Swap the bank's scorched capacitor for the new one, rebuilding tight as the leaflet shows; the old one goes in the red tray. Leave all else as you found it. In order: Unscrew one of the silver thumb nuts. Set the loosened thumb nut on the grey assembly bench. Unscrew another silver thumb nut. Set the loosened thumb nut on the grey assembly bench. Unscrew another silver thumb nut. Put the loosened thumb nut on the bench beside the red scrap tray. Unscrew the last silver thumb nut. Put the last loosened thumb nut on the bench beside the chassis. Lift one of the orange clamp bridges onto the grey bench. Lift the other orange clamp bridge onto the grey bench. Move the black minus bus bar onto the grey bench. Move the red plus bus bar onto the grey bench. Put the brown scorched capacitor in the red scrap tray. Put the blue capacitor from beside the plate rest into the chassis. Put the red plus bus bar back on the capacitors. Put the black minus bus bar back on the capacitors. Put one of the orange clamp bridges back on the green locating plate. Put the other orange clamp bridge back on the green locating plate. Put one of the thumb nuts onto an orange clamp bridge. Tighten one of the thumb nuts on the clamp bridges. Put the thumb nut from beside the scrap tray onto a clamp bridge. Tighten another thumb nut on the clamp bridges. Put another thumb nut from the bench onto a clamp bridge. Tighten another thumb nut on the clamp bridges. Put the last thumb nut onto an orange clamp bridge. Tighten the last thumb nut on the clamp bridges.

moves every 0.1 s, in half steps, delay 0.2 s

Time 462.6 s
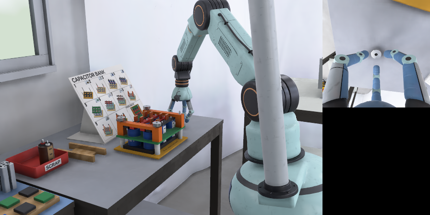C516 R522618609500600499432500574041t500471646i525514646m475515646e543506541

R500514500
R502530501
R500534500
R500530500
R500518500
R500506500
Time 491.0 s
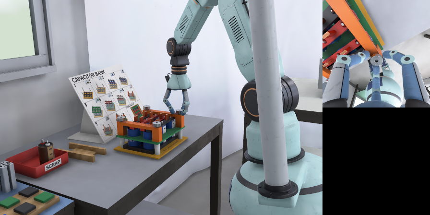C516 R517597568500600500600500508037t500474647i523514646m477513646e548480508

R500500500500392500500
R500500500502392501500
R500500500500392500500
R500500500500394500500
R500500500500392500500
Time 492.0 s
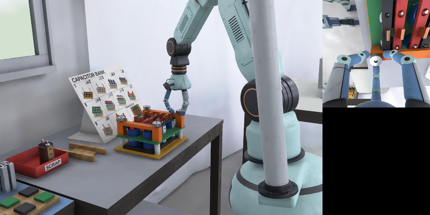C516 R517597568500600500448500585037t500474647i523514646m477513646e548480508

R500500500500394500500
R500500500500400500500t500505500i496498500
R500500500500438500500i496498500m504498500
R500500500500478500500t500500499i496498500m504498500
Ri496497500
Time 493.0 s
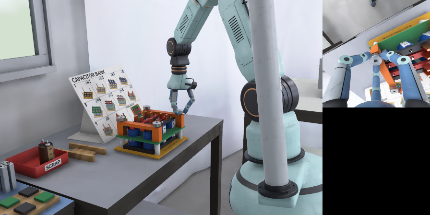C516 R517597568500600500400500494025t500479646i517510646m482510646e548480508

R500500500500606500500t500520490i477487485m523486485
R500500500500604500500t500522489i474485483m525485483
R500498500500606500500t500523488i473485481m526484482
R500498500500606500500
R500500500500608500500t500522488
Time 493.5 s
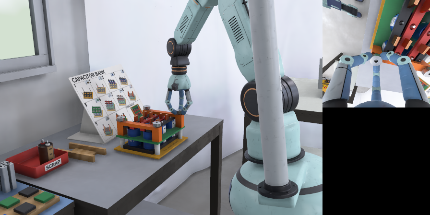C516 R517597568500600500435500576023t500480646i516510646m483510646e548480508

R500500500500606500500
R500498500500606500500
R500498500500608500500
R500500500500606500500
R498500499500608500500
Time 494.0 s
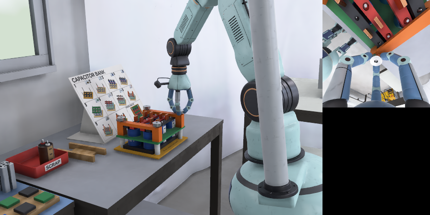C516 R517597568500600500530500595022t500481646i516510646m483510646e547480508

R499498497500608500500
R501498498500606500500
R498500499500606500500
R498500499500606500500
R498498499500600500500
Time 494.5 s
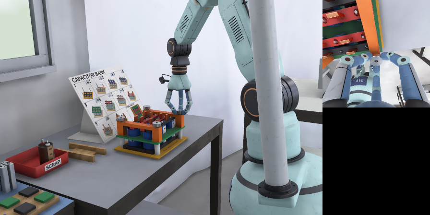C516 R517598568500600500597500524022t500481646i516510646m483510646e548480508

R498498499500562500500
Rt500521489m524480482
R500498500500504500500i469489481m522478482
hold
Ri469490481m521477482
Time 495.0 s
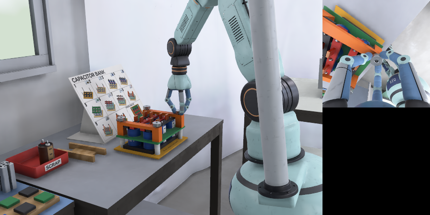C516 R517598568500600500591500458023t500481646i519507646m486514645e548480508

Rt500516493i477490487m519485488
Rt500506498i491497497m506493497
Rt500499500i501500500m499501500
R498500499t500497500i502502500m497501500
Rt500495499i504502499m496502499
Rt500492500i505505500m492501500
Rt500494500i505506500m492500500
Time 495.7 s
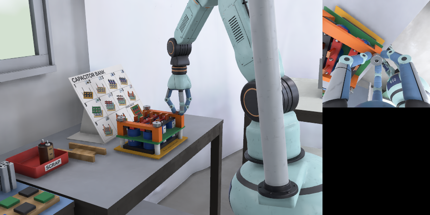C516 R517597568500600500591500458028t500478646i521508646m484516646e548480508

Ri503505501m494499501
Ri501502500
hold
Ri499500500
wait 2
R500486500
R501470498t500493500i506504500m494503500
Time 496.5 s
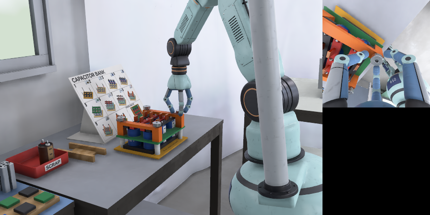C516 R516597568500600500591500458041t500471646i525514646m475515646e548480508

R507452487t500481500i516510500m484509500
R515438476t500474500i523513500m477512500
R523428459t500480500m482510500
R527422448
R527426448
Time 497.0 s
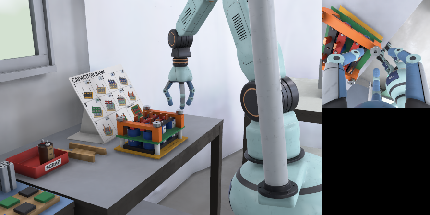C516 R518587565500600500591500457072t500455646i538522647m462522647e552477501

R525434454
R518454466
R512470479
R505486491
R501496498
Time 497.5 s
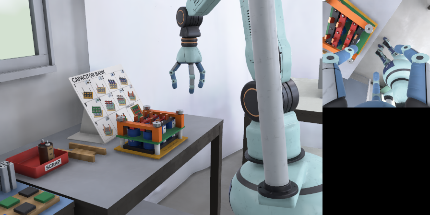C516 R525569553499600501590501457095t500444646i548527647m452528647e562471482

hold
hold
hold
hold
hold
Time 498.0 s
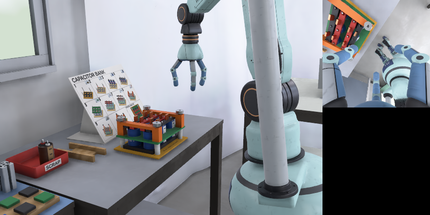C516 R526567551500600500590500457095t500444646i548528647m452528647e563471481

hold
hold
hold
hold
hold
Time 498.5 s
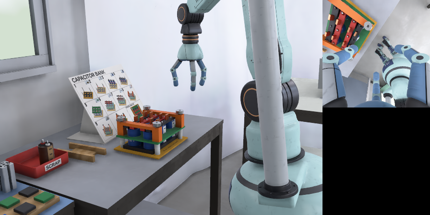C516 R526567551500600500590500457095t500444646i548528647m452528647e563471481

hold
hold
hold
hold
hold
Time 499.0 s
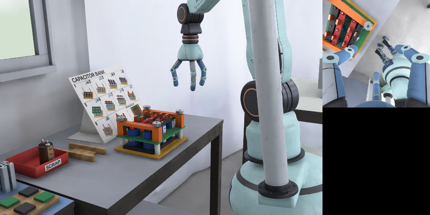C516 R526567551500600500590500457095t500444646i548528647m452528647e563471481

done
